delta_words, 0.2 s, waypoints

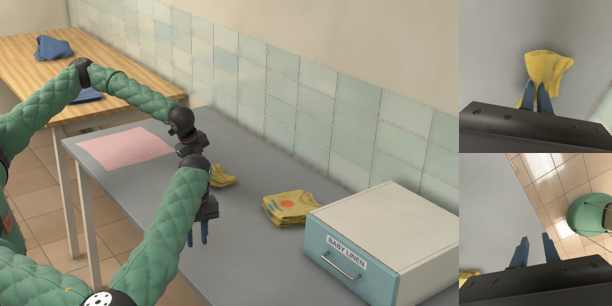R -79 879 1226, 1 100 0, -95 1 -32, 28. L -98 943 1767, 27 95 18, 79 -33 52, 8. Base. Camera 1020, 0 45 89, 100 -1 0

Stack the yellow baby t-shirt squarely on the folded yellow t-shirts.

R near 1 tipaway 0 L right 9 up 18 away 6 tipaway 1 tipright 1 close 3 B500500500
